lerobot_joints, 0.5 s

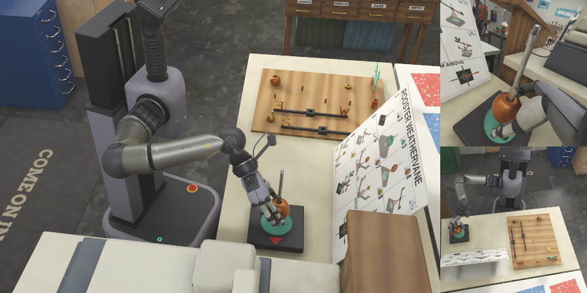R joints 142 66 56 97 -109 -75 103, 569 -342 882, 49 22 -84, 44 -90 2, 74, tips 13 -3 104, 20 86 105, 5 81 106, -8 35 52. Torso joints 478. Base. Camera 758 -1106 1799, -30 67 -67, 92 40 -1
{"j1.pos": 142.0, "j2.pos": 65.7, "j3.pos": 56.4, "j4.pos": 96.8, "j5.pos": -109.2, "j6.pos": -74.7, "j7.pos": 102.9, "grip.pos": 92, "thumb_x.pos": 13.2, "thumb_y.pos": -2.9, "thumb_z.pos": 104.4, "index_x.pos": 20.0, "index_y.pos": 85.7, "index_z.pos": 105.5, "middle_x.pos": 4.9, "middle_y.pos": 81.3, "middle_z.pos": 105.5, "ring_x.pos": -8.2, "ring_y.pos": 34.9, "ring_z.pos": 51.9, "t1.pos": 477.9, "forward.pos": 0.0, "left.pos": 0.0, "turn_left.pos": 0.0}

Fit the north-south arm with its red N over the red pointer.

{"j1.pos": 144.7, "j2.pos": 68.1, "j3.pos": 56.8, "j4.pos": 98.3, "j5.pos": -108.8, "j6.pos": -77.1, "j7.pos": 100.9, "grip.pos": 90, "thumb_x.pos": 12.2, "thumb_y.pos": -3.5, "thumb_z.pos": 104.5, "index_x.pos": 20.1, "index_y.pos": 81.7, "index_z.pos": 105.4, "middle_x.pos": 4.8, "middle_y.pos": 81.6, "middle_z.pos": 105.9, "ring_x.pos": -8.2, "ring_y.pos": 34.2, "ring_z.pos": 55.1, "t1.pos": 477.9, "forward.pos": -0.1, "left.pos": 0.0, "turn_left.pos": 0.0}
